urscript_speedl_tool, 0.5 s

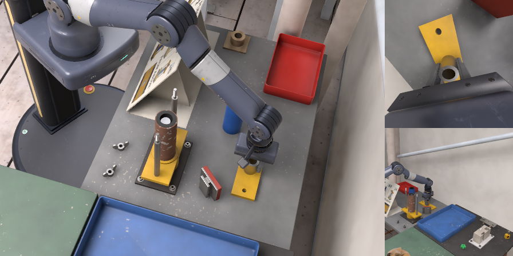R 251 1308 746, 0 100 0, -96 0 28, 38. Base. Camera 2080, 5 83 55, 100 -6 0

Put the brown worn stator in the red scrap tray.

speedl(in_tool([0.000, 0.001, 0.005, 0.00, 0.00, 0.00]), a=5)
rq_move(140)
set_base([0.000, 0.000, 0.000])
